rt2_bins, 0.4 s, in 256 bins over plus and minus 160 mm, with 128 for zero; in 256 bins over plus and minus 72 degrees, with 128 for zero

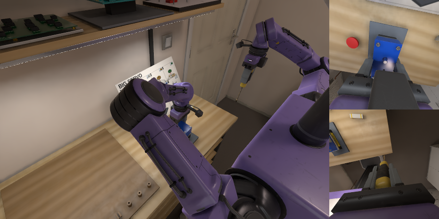R 319 -319 1140, 0 0 -100, 2 -100 0, 30. L 434 -5 943, 0 -1 -100, 11 -99 0, 57. Base. Camera 108 388 1523, 54 -49 -68, -67 -75 1

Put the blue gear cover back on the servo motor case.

0 128 128 128 128 128 128 200 128 128 125 128 128 128 126 128 128 128
